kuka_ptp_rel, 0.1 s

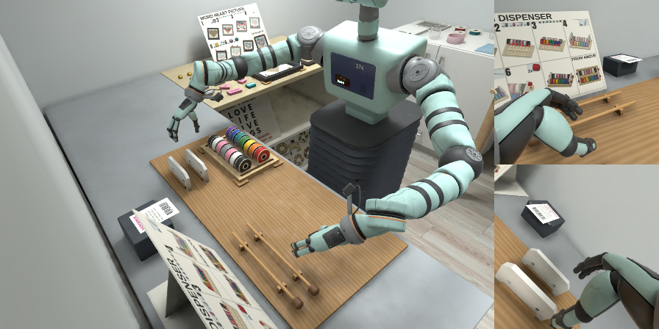R joints 76 43 -37 78 73 -95 66, 690 -189 150, 5 -1 -100, 100 2 5, 68, tips 13 -1 105, 20 80 105, 6 79 105. L joints 54 60 -29 66 117 -61 27, 660 328 81, 0 -64 -77, -100 0 0, 40, tips 12 -13 104, 20 -65 105, 5 -65 105. Torso joints 192. Base. Camera 1026 655 704, -44 -65 -62, -80 59 -6

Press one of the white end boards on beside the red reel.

R: PTP_REL {A1 -0.14, A2 -2.48, A3 0.81, A4 -1.28, A5 -1.40, A6 -1.34, A7 0.74}
R: GRIP(67.5)
L: GRIP(40.1)
